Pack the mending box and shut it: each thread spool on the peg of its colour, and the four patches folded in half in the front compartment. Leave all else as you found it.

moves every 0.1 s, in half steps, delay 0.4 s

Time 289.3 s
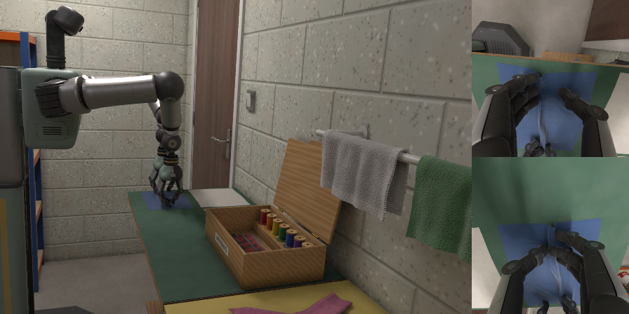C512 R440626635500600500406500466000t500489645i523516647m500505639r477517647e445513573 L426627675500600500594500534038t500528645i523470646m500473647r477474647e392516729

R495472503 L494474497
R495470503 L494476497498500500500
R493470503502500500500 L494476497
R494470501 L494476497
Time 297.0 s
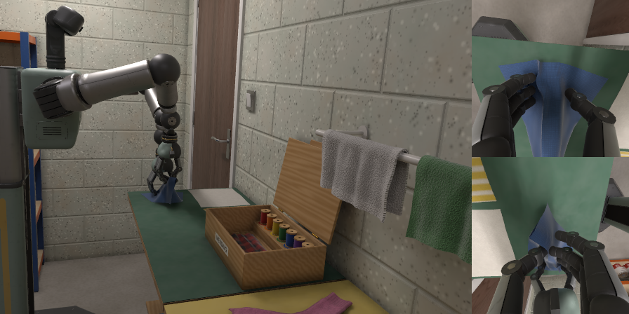C512 R437606639498600503406499465000t500489645i523516647m500504639r477517647e442500570 L426629668500600499594500534049t500534645i523468647m500468647r477468647e395518725

hold
hold
hold
L498500498499500504500
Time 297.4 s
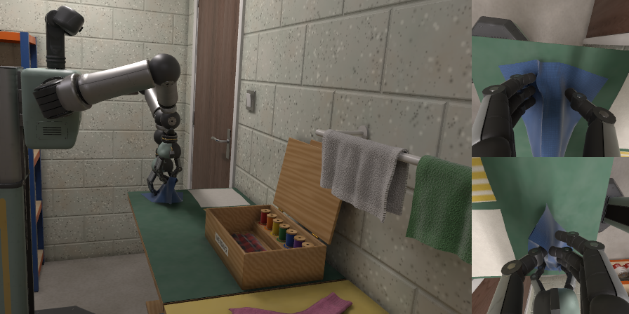C512 R437606639498600503406499465000t500489645i523516647m500504639r477517647e442500570 L426629668500600499594500534049t500534645i523468647m500468647r477468647e395518725

L499504496498500510500
L501504496498500510500
L500502498
hold
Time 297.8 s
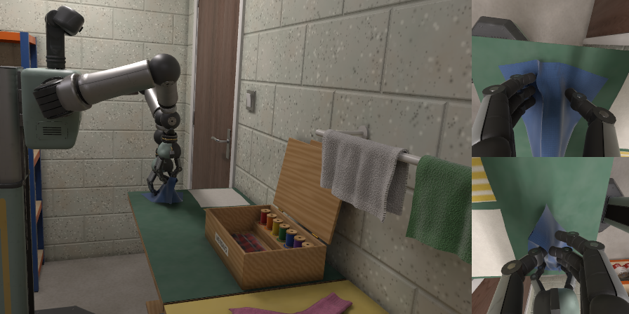C512 R437606639498600503406499465000t500489645i523516647m500504639r477517647e442500570 L426629668499600499594501534049t500534645i523468647m500468647r477468647e395518725

Lt500501500
hold
hold
R498498500
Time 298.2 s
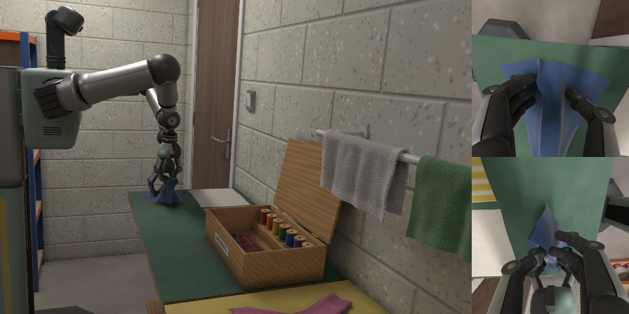C512 R437606639498600503406499465000t500489645i523516647m500504639r477517647e442500570 L426629668495600498594505534048t500533645i523468647m500468647r477468647e396519723

Lt500496500i500504500m500504500r500504500
Lt500493500i500508500m500508500r500508500
Lt500489500i500510500m500510500r500511500
L496500497t500488500i500511500m500511500r500511500
Lt500488500i500511500m500511500r500510500
Lt500495500i500505500m500505500r500505500
Lt500494500i500504500m500504500r500504500
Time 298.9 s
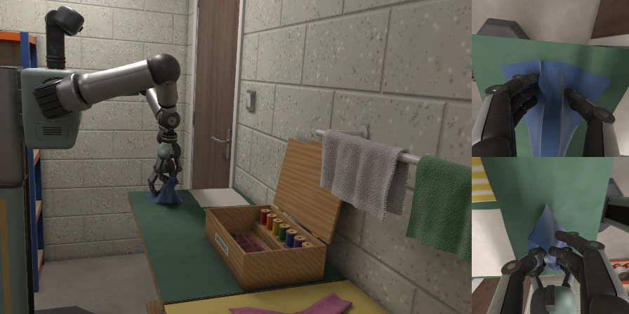C512 R437606639498600503406499465000t500489645i523516647m500504639r477517647e442500570 L426629668495600498594505534038t500529645i523474647m500474647r477475647e396519723

Lt500498500i500501500m500501500r500501500
Lt500491497i500504499m500504499r500504499
L496500499t500485495i500507498m500507498r500507498
Lt500485494i500507497m500508497r500508497
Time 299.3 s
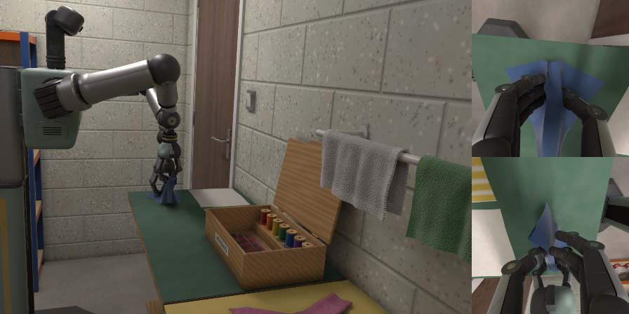C512 R437606639498600503406499465000t500489645i523516647m500504639r477517647e442500570 L426629668495600498594505534022t500522645i523483647m500483647r477483647e396519723

Lt500491496i500505498m500506498r500506498
Lt500497500i500502500m500503500r500502500
Lt500502502i500500501m500500501r500499501
L498500500t500504503i500499502
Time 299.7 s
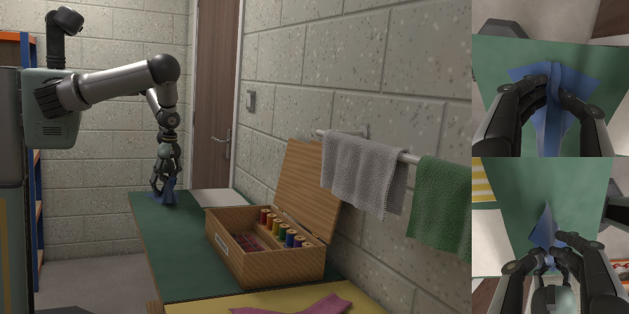C512 R437606639498600503406499465000t500489645i523516647m500504639r477517647e442500570 L426629668495600498594505534004t500511642i523489645m500489645r477489645e396519723

Lr500499501
L498502500
Lt500502501m500500501
Lt500502501
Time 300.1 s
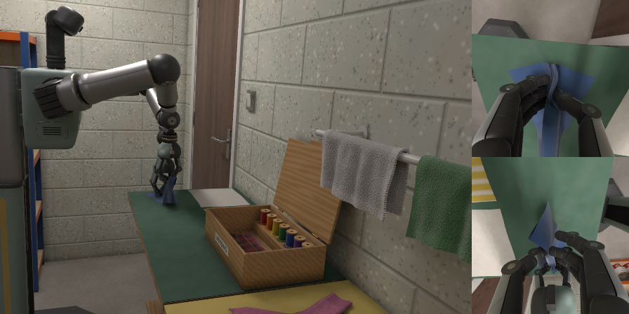C512 R437606639498600503406499465000t500489645i523516647m500504639r477517647e442500570 L426629668495600498594506534003t500510642i523490645m500490646r477490645e396519723

L498500500
hold
Lt500502501
hold
Lr500499501
hold
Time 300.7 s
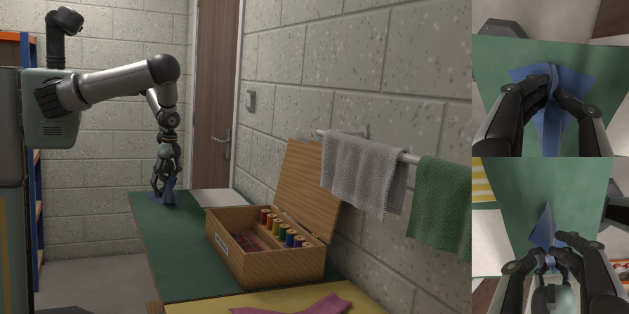C512 R437606639498600503406499465000t500489645i523516647m500504639r477517647e442500570 L426630668495600498594505534005t500512644i523490646m500490646r477489646e396519723

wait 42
Li500496500m500509496r500496500
Lt500491499
Lm500509496
Lt500492499m500509496
L496502499m500509496
Lm500509496
hold
hold
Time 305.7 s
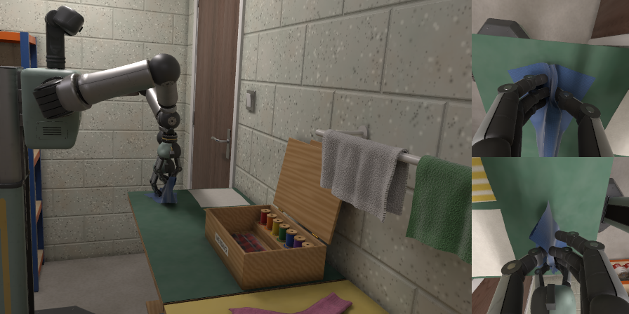C512 R437606639498600503406499465000t500489645i523516647m500504639r477517647e442500570 L426630668495600498594505534001t500510645i523486646m500492646r477486646e396519723

hold
L494498499
R498498498 L494494501
R498496498 L495484503
R498494498 L497474504500500498500m500509496
R496494497500502498500 L495468503
R497494495 L495464505500500498500
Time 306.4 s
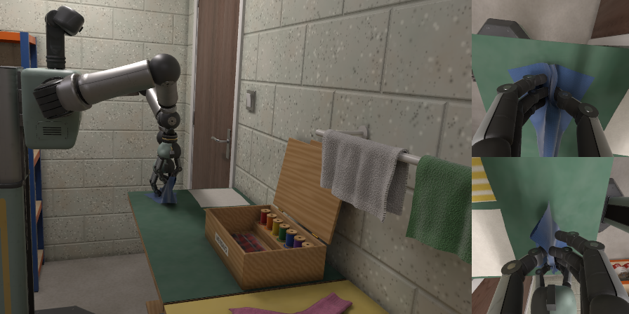C512 R437606639498600503406499466000t500489645i523516647m500504639r477517647e442500570 L426629668495600498594505534001t500510645i523486646m500491646r477486646e396519724

R499492496 L495462505
R499490494 L495462505
R499488494 L495462505500500498500
R499488494 L497460506
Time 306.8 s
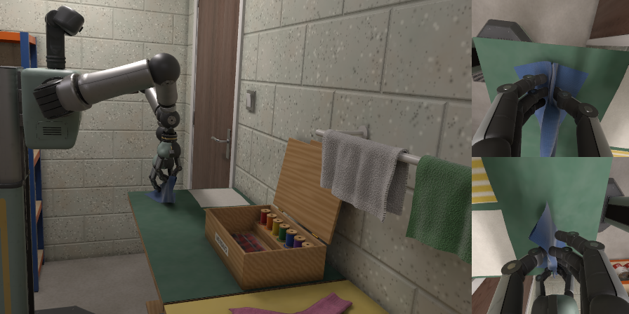C512 R437605638499600503406500466000t500489645i523516647m500504639r477517647e441500569 L425623669496600499594504534001t500510645i523486646m500491646r477486646e394515726

R499490496 L495462507498500498500
R498492498 L497464508498500498500
R498492498 L497462508499500496500
R498494498 L497462506
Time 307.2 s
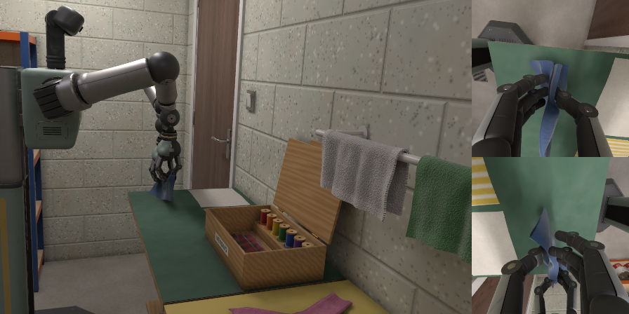C512 R437603637499600503406500466000t500489645i523516647m500504639r477517647e441499568 L425615670497600499594503534001t500510645i523486646m500491646r477486646e392510728

R499494496 L495468505500500498500e486474508
L495472503e489478506
R498496498 L498480502500500498500
L498486502
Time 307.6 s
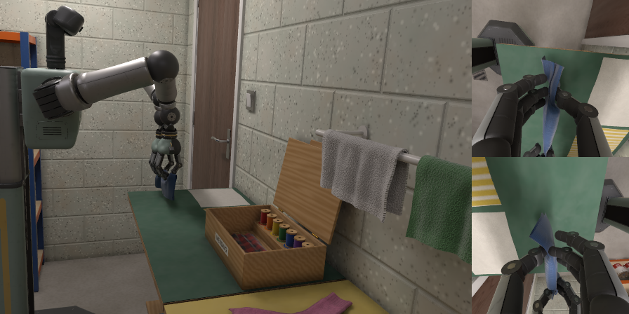C512 R438601637499600503406500466000t500489645i523516647m500504639r477517647e441498567 L424607672500600497594501534001t500510645i523486646m500491646r477486646e388506731

hold
R498498500
hold
hold
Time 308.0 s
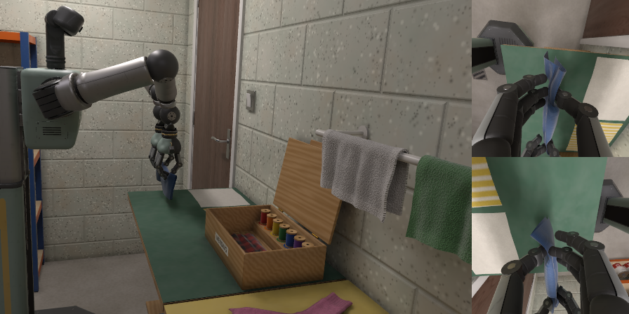C512 R438601636499600503406500466000t500489645i523516647m500504639r477517647e441498566 L424603672501600497594500534001t500510645i523486646m500491646r477486646e386502732

hold
hold
hold
hold
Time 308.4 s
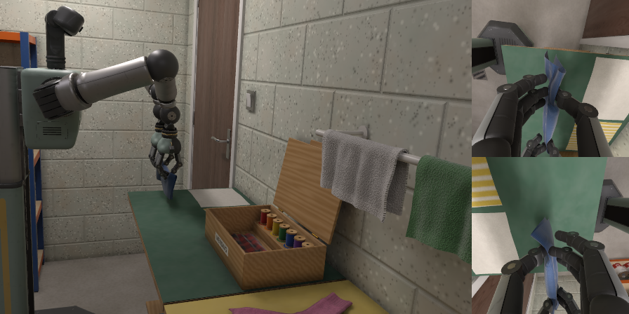C512 R438601636499600503406500466000t500489645i523516647m500504639r477517647e441498566 L424602673501600497594500534001t500510645i523486646m500491646r477486646e386502732

hold
hold
R500492500 L502492502498500500500
R506484503498500502500 L505484505498500502500
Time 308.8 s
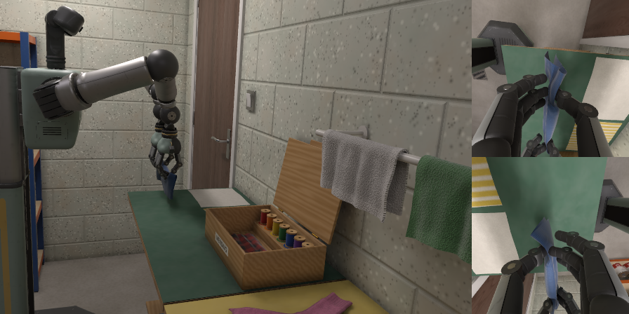C512 R438601636499600503406500466000t500489645i523516647m500504639r477517647e441498566 L424602673501600497594500534001t500510645i523486646m500491646r477486646e386502732

R513474508497500504500 L511474508497500504500
R516466511499500506500 L518466511497500506500
R522458512499500508500 L524456514497500508500e495472491
R528450515499500508500 L528448517495502507500e493454481
R528448517498498510500 L528446517495502507500e493458483
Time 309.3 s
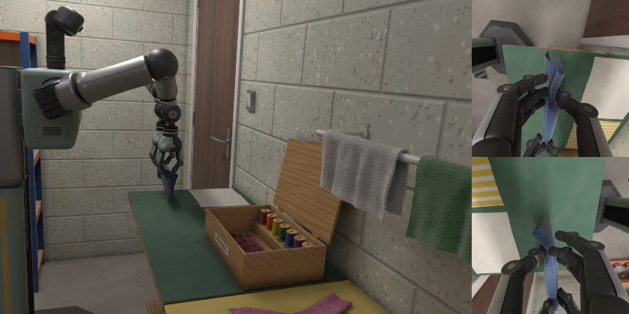C512 R439598637498600502406498466000t500489645i523516647m500504639r477517647e440496567 L426599674499600496594502534001t500510645i523486646m500491646r477486646e385501733

R528448517496498510500 L528446517495500507500
R524454516497500508500 L524452516497500508500
R518462513499500506500 L518462513497500508500e504476478
R513472506499500504500e489482518 L513472508e502474478
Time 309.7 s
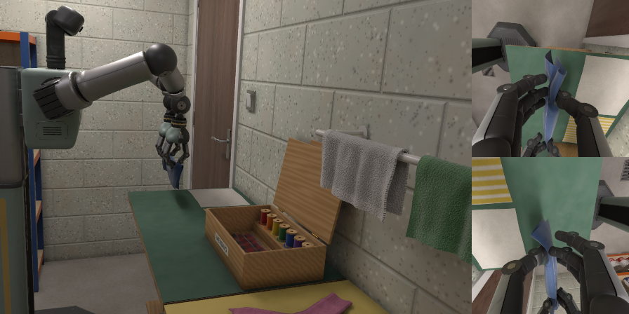C512 R445588641491600502406492466000t500489645i523516647m500504639r477517647e438492569 L432589677494600493594508533001t500510645i523486646m500491646r477486646e383493730

R508482503500500502500e489482518 L510480504500500502500e501480482
R502490500 Le502490488
hold
hold
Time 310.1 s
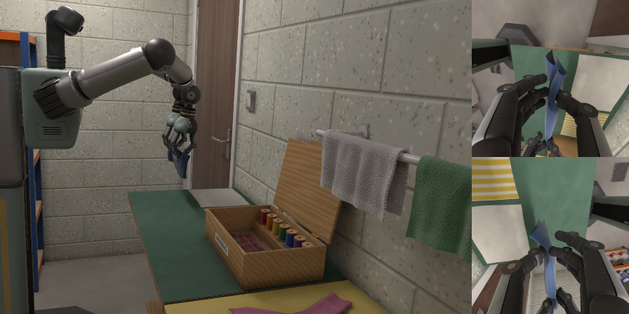C512 R450580644486599500407487466000t500489645i523516647m500504639r477517647e436488574 L437581680489599490594514533001t500510645i523486646m500491646r477486646e383488727

L498498500
R498498500
B500498500
B501492500
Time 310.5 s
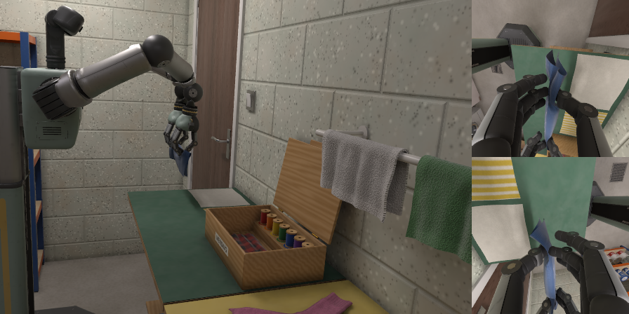C512 R450579644486599500407487466000t500489645i523516647m500504639r477517647e435486575 L437580680489599490594514533001t500510645i523486646m500491646r477486646e383486726

B502485500
L501498494500500500500 B502477501
B503469500
B504462500
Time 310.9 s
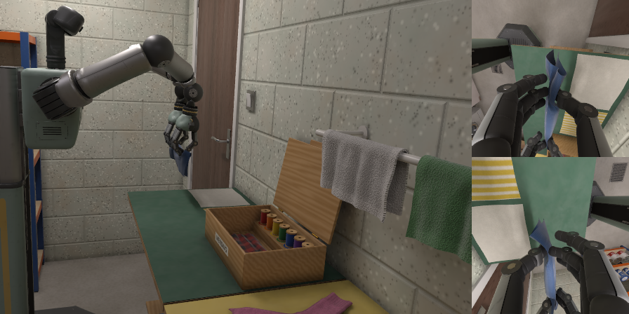C512 R450578643486599500407487466000t500489645i523516647m500504639r477517647e436486574 L438580680489599490594514533001t500510645i523486646m500491646r477486646e383486724

L499498494 B504456500
B504451501
B505445501
B506442501
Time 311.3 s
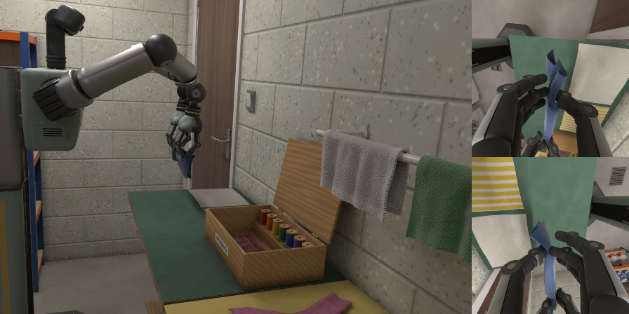C512 R456578632486599500407487466000t500489645i523516647m500504639r477517647e441486562 L443580668489599490594514533001t500510645i523486646m500491646r477486646e389486713

B507436501
B507432501
B507431501
B507428500
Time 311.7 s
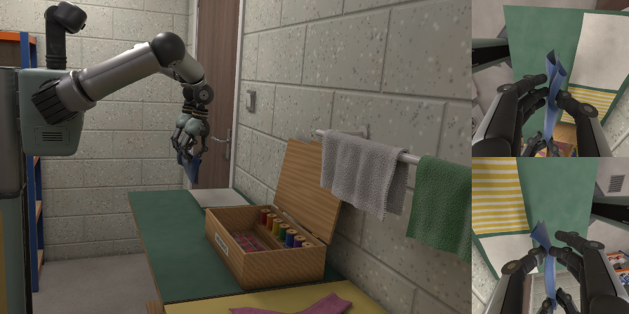C512 R465578611486599500407487466000t500489645i523516647m500504639r477517647e451486541 L452580647489599490593514533001t500510645i523486646m500491646r477486646e397486692

B507427501
B507430501
B507430501
B507430501
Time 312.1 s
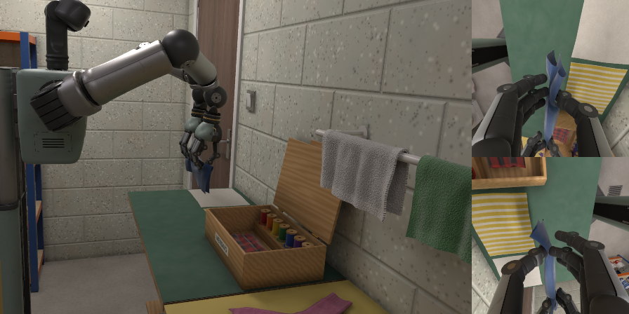C512 R478578583486599500407487465000t500489645i523516647m500504639r477517647e463486514 L465580620489599490593514533001t500510645i523486646m500491646r477486646e410486665

B506433501
B506436500
B506443500
B505447501
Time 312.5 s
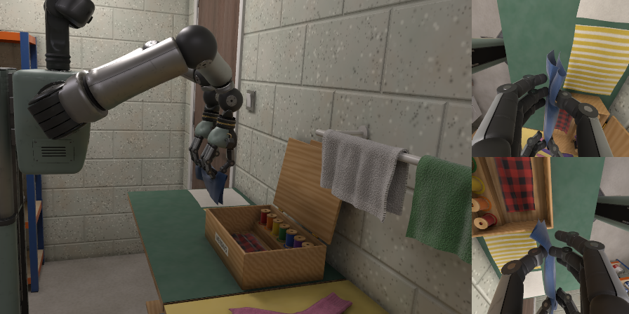C512 R490579556486599500407487465000t500489645i523516647m500504639r477517647e476486487 L477580592489599490593514533001t500510645i523486646m500491646r477486646e422486637

B504451501
B504457501
B504464500
B503471500
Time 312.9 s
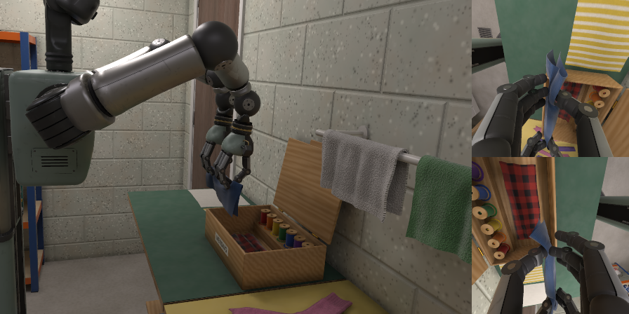C512 R502579532486599500407487465000t500489645i523516647m500504639r477517647e487486463 L488580568489599490593514534001t500510645i523486646m500491646r477486646e433486614

B502478500
B501486500
B501494500
hold
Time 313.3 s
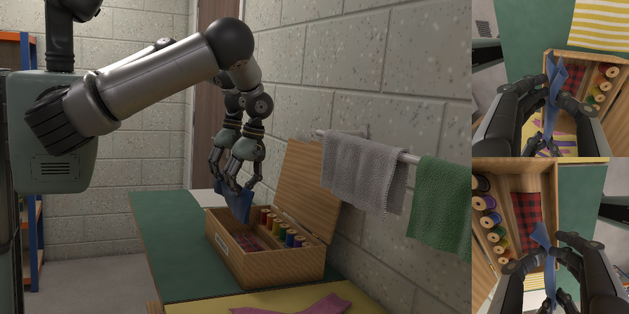C512 R508579517486599500407487465000t500489645i523516647m500504639r477517647e494486449 L495580554489599490593514534001t500510645i523486646m500491646r477486646e439486599

hold
hold
hold
hold
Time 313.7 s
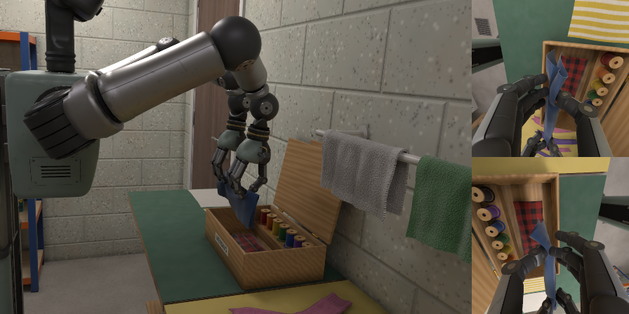C512 R510578514486599500407487465000t500489645i523516647m500504639r477517647e496486445 L496580551489599490593514534001t500510645i523486646m500491646r477486646e441486596

hold
hold
hold
hold
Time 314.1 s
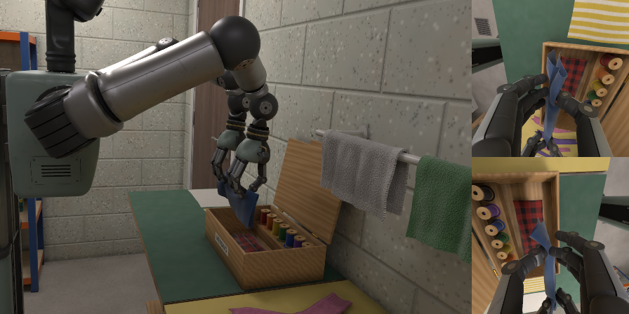C512 R510579515486599500407487465000t500489645i523516647m500504639r477517647e496486445 L496580551489599490593514534001t500510645i523486646m500491646r477486646e441486596

hold
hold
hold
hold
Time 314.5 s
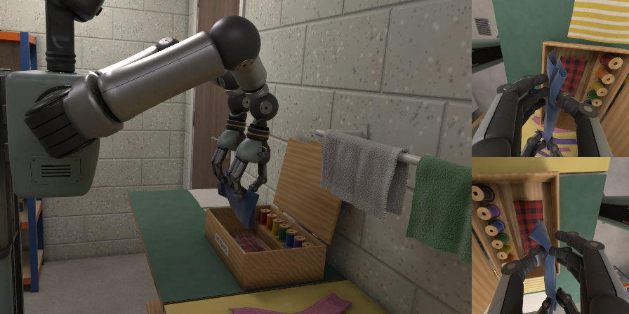C512 R510578515486599500407487465000t500489645i523516647m500504639r477517647e496486445 L496580551489599490593514534001t500510645i523486646m500491646r477486646e441486596

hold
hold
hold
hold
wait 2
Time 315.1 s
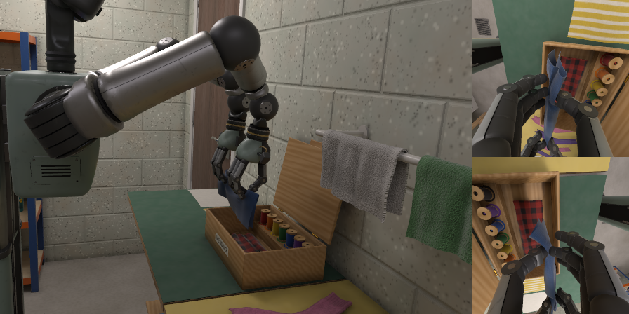C512 R510578515486599500407487465000t500489645i523516647m500504639r477517647e496486445 L496580551489599490593514534001t500510645i523486646m500491646r477486646e441486596

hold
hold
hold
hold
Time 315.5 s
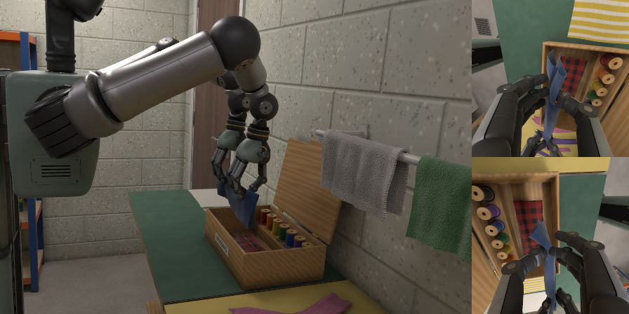C512 R510578515486599500407487465000t500489645i523516647m500504639r477517647e496486445 L496580551489599490593514534001t500510645i523486646m500491646r477486646e441486596

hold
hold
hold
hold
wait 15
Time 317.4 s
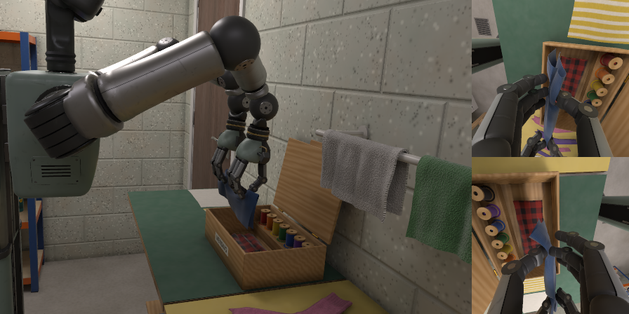C512 R510578515486599500407487465000t500489645i523516647m500504639r477517647e496486445 L496580551489599490593514534001t500510645i523486646m500492646r477486646e441486596

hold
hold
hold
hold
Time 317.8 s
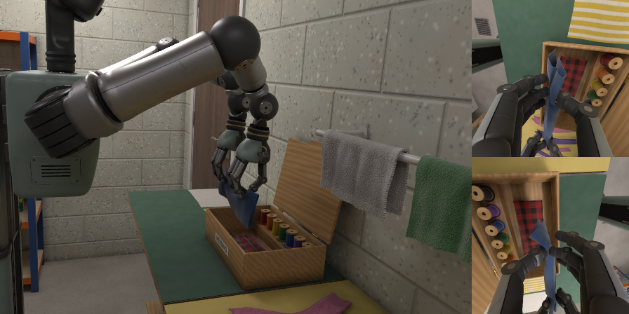C512 R510578515486599500407487465000t500489645i523516647m500504639r477517647e496486445 L496580551489599490593514534001t500510645i523486646m500492646r477486646e441486596

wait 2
R498502498 L498502498
R499508496500500502500 L499508496500500502500
R501514494499500504500 L501514494499500504500
R503518492499500504500 L503520494497502504500
R504524490499500506500 L503528492497502506500
R504530489499500508500 L504532490497500506500
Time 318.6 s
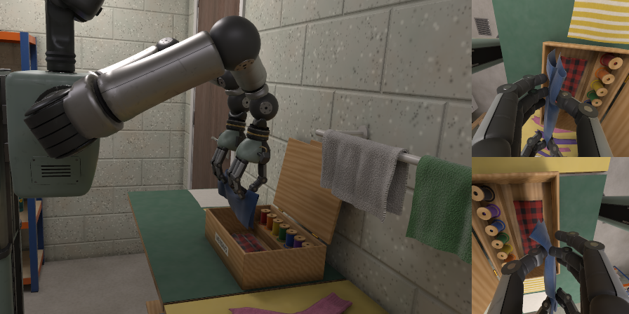C512 R510579514486599500407487465000t500489645i523516647m500504639r477517647e496487445 L496580551489599490593514534001t500510645i523486646m500492646r477486646e442487595

R504532487499502508500 L506532489497500506500
R502530486497502508500 L506534489497502508500
R502530488497500506500 L504534489497502508500
R504532489499500506500 L504534490497502506500
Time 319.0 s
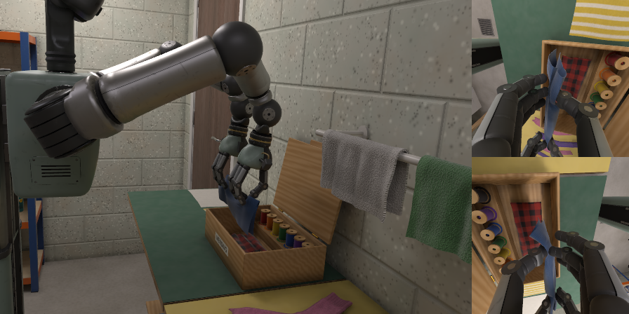C512 R511584513481598499408482465000t500489645i523516647m500504639r477517647e498491446 L497586549485598488593519533001t500510645i523486646m500492646r477486646e445491593

R504530489499500508500 L504534490497502506500
R504530489499500508500 L506534489497500506500
R504530489499500508500 L506534491497500506500
R502534488499500508500 L503534492497502508500
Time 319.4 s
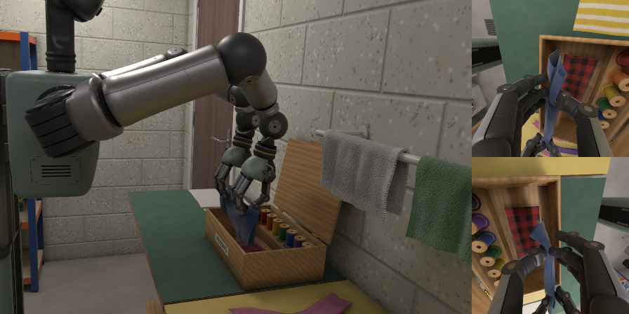C512 R512591510476597498409477466000t500489645i523516647m500504639r477517647e500495446 L499593547479597486592524531001t500510645i523486646m500492646r477486646e450496590

R501534492499500506500 L501534494497502506500
R503534496497500504500 L501532496499500504500
R506532501497500504500 L502532500499500504500
R510530504 L508530503
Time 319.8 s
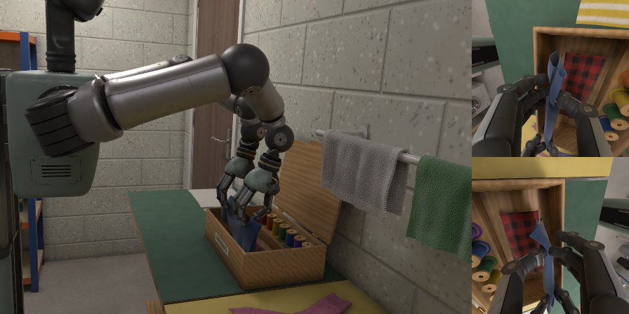C512 R513598508470595497411470466000t500489645i523516647m500504639r477517647e501500448 L500601545474595484591529530001t500510645i523486646m500492646r477486646e455502586

R519522507500500498500 L515520507500500498500
R527514509501502494500 L521512508501500494500
R529510511502502490500 L525508508503498492500
R527512511502500488500 L523510508506498491500
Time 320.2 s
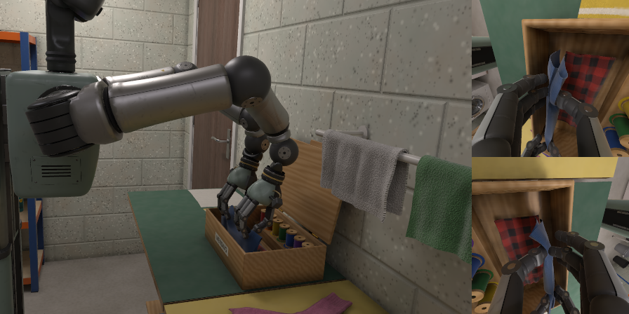C512 R514606508466594495412467467000t500489645i523516647m500504639r477517647e502505452 L501609545471594483590533529001t500510645i523486646m500492646r477486646e458507583

R527516509502500486500 L523514508506500487500
R525518508504500487500 L521516508506500487500
R523522508504502487500 L519518507506498487500
R519524507505502485500 L517520507506498487500
